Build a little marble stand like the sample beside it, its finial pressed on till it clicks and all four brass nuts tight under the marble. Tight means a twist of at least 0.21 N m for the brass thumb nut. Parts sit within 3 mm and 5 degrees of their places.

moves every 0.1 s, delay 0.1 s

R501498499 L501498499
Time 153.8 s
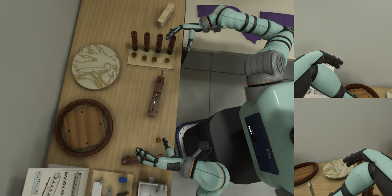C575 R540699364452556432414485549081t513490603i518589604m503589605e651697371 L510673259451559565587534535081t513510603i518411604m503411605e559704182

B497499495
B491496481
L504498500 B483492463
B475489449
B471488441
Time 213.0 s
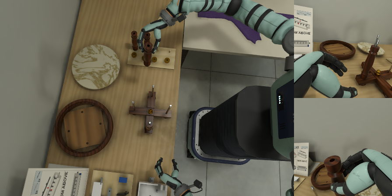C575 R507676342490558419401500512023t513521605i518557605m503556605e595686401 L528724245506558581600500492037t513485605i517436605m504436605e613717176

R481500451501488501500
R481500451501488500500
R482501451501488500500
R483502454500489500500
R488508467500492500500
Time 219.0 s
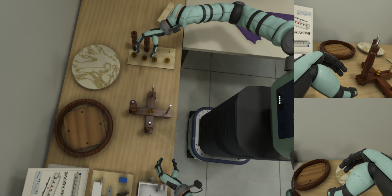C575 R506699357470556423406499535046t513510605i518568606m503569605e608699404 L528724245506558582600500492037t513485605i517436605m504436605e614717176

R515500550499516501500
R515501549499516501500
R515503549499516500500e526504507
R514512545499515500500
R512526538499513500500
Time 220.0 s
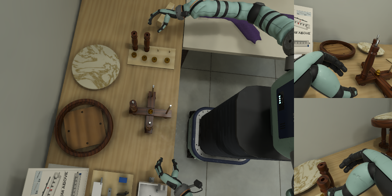C575 R517721397439553441431500572046t513510605i518568606m503569605e633709407 L528724245506558581600500492037t513486605i517436605m504436605e613717176

R502510500
hold
R501498500
hold
hold
hold
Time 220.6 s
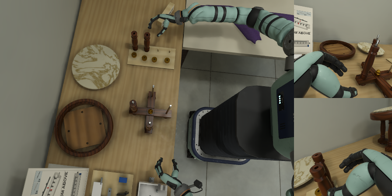C575 R517727397439554442431500572046t513510605i518568606m503569605e634712405 L528724245506558581600500492037t513485605i517436605m504436605e613717176

R501498499
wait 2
R495502494
R490506489499500501500
R489507488
R490507488500500500500
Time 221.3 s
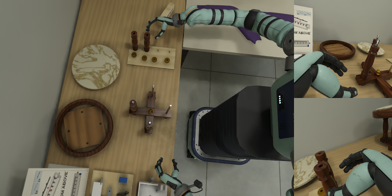C575 R514730394438553441431500572046t513510605i518568606m503569605e631713403 L528724245506558581600500492037t513486605i517436605m504436605e613717176

R490506489
R491505490
R495502494
hold
hold
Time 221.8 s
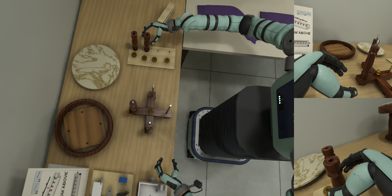C575 R509733390439553441431500572046t513510605i518568606m503569605e626717398 L528724245506558581600500492037t513486605i517436605m504436605e613717176

hold
hold
hold
R502499500
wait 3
Rt500506500i500494500m500495500
Rt500511500i500489500m500489500
Rt500512500i500488500m500488500
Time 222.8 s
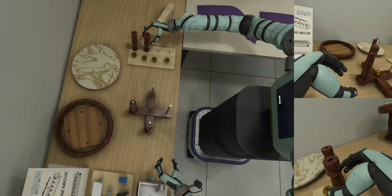C575 R509733390439553441431500572041t513512605i518566606m503566605e626717398 L528724245506558581600500492037t513486605i517436605m504436605e613717176

Rt500511500i500494500m500489500
Rt500505500i500494500m500495500
Rt500501499i500496499m500501500
Rt500505498i499493498m500500499
Rt501511497i499492498m500498499
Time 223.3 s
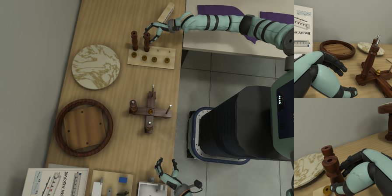C575 R509733390439553441431500572025t513519605i518557606m503556605e626717399 L528724245506558581600500492037t513486605i517436605m504436605e613717176

R501494500i499493498
R501487500
R501477499i500492498
R501468499500499500500
R502459496500497500500
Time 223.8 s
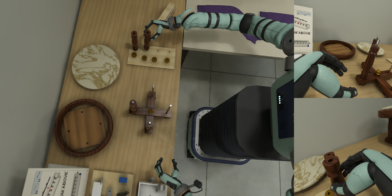C575 R509726390439553441431500572023t512520604i518557606m503556605e626715400 L528724245506558581600500492037t513486605i517436605m504436605e613717176

R503452492501495500500
R503448489501494500500
R503447488500493500500
R504447487501492499500
R505447486501492499500
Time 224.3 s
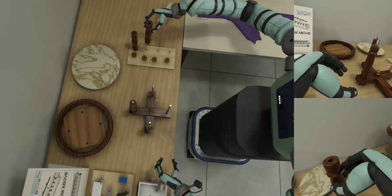C575 R511697384446554435423500564023t512521604i518557606m503556605e621700409 L528724245506558581600500492037t513486605i517436605m504436605e613717176

R506451481501492500500
R508457472501492500500
R510466463501491500500
R512477456500491500500
R513488452500491499500
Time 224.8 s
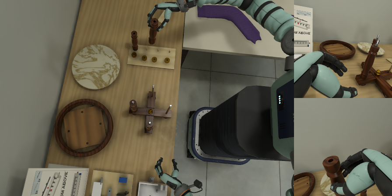C575 R515677369456556430415499552023t512521604i518557606m503556605e616690412 L528724245506558581600500492037t513485605i517436605m504436605e613717176

R513495450501491499500e484502491
R514498449501492500500
R514499449500492500500
R514500449500492499500
R514499450501492499500
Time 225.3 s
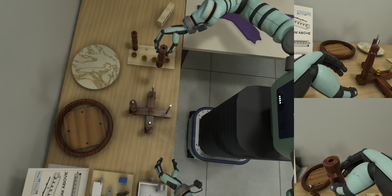C575 R522676340468557425408499539023t512521604i518557606m503556605e607690408 L528724245506558581600500492037t513486605i517436605m504436605e614717177

R514499450501492500500
R514499450501492500500
R514499450500492499500e474505475
R514499450500492499500
R512503459501493500500
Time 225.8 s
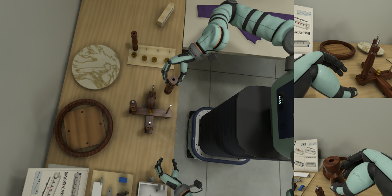C575 R529677312480559422403500525023t512521604i518557606m503555605e594691397 L528724245506558581600500492037t513486605i517436605m504436605e614717176

R508510474
R505511488500498500500
hold
hold
R501499501
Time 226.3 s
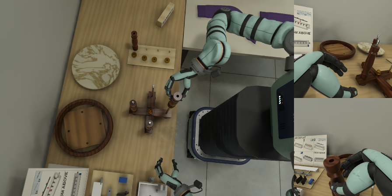C575 R532681302484560421402500519023t512521604i518557606m503555605e588694390 L528724245506558581600500492037t513485605i517436605m504436605e614717176

hold
R500500500499500499500
R499504501498500498500
R499507502
R500508502
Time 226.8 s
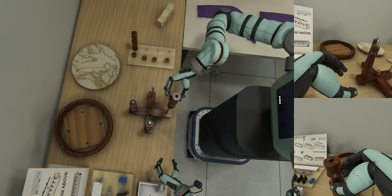C575 R532683302486559420402502519023t512521604i518557606m503555605e589695390 L528724245506558581600500492037t513486605i517436605m504436605e614717176

R501514501
R501522500
R501529500
R502533500
R502534501
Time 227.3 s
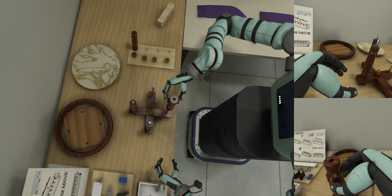C575 R531695302486559420402502519023t512521604i518557606m503555605e594702389 L528724245506558581600500492037t513486605i517436605m504436605e614717176

R501534501t503510498m500498499
R501535500
R501534500
R501533501
R502532501
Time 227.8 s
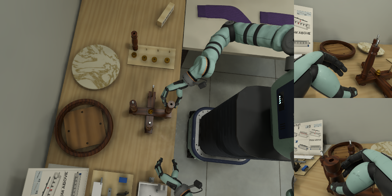C575 R531715302486559420402502519023t513521605i518556606m503555605e603713388 L528724245506558581600500492037t513486605i517436605m504436605e614717176

R501527500
R501520500
R501512501
hold
R501499500
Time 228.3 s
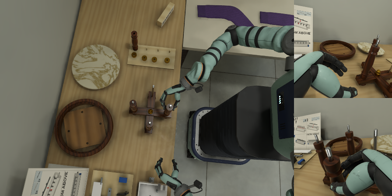C575 R531727302486559420402502519023t514521605i518556606m503555604e609719386 L528724245506558581600500492037t513486605i517436605m504436605e613717177

Rt500510498
hold
Rt500505499i500496499m500499500
Rt501500500i500500501m500499500
Rt500499500i500501500m500501500
Rt500498500i500502500m500502500
R501498500t500498500i500502499m500503500
Rt500497500i500503500m500504500
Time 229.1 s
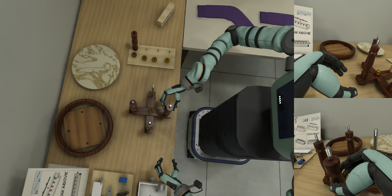C575 R531727302486559420402502519026t513518605i518558606m503556605e610719386 L528724245506558581600500492037t513485605i517436605m504436605e613717177

Rt500493500i500509500m500509501
Rt500492500i500509500m500510501
Ri499507500
Rt499497500
Rm500502500
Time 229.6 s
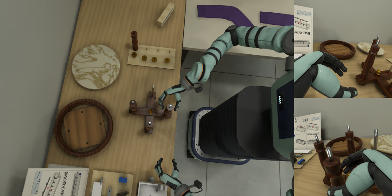C575 R531727302486559420402502519045t513510605i518568606m503567606e609719386 L528724245506558581600500492037t513485605i517436605m504436605e614717177

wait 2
R501498501
R501491501
R501478500
R501465500
R501455500
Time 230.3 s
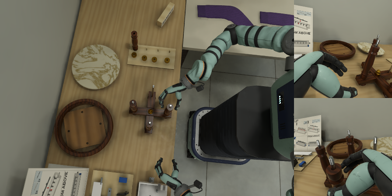C575 R531721302485559420402502519046t513510605i517568606m503568606e608718386 L528724245506558581600500492037t513485605i517436605m504436605e614717177

R500452504
R498456511500502500500
R494468523499504500500
R490483538499506501500
R488494546499508501500
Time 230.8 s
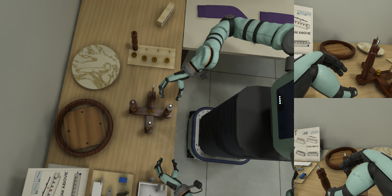C575 R529700309482558421403502524046t513510605i517568606m503568606e600707391 L528724245506558582600500492037t513486605i517436605m504436605e614717177

R487498549499509501500
R487499548499509501500
R486499547499509501500
R486499547500509501500
R487499548500509501500
